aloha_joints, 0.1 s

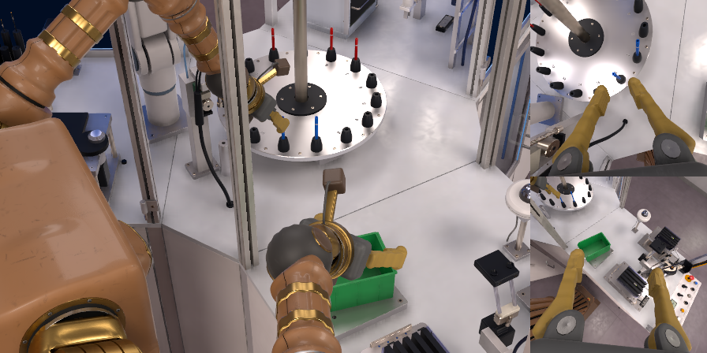R joints 158 58 39 141 78 36 57, 420 -163 1324, 64 43 -64, 53 -85 -3, 100. L joints 127 10 -4 104 42 15 144, 562 363 1086, 51 23 -83, 35 -94 -5, 32. Torso joints 591. Camera -6 -807 2189, 30 65 -69, 89 -46 -4
[2.225, 0.181, -0.078, 1.807, 0.725, 0.259, 2.515, 0.32, 2.765, 1.014, 0.679, 2.459, 1.360, 0.634, 1.001, 1.00, 0.591]

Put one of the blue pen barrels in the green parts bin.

[2.221, 0.187, -0.069, 1.804, 0.689, 0.288, 2.637, 0.32, 2.768, 1.013, 0.679, 2.458, 1.367, 0.635, 0.997, 1.00, 0.590]
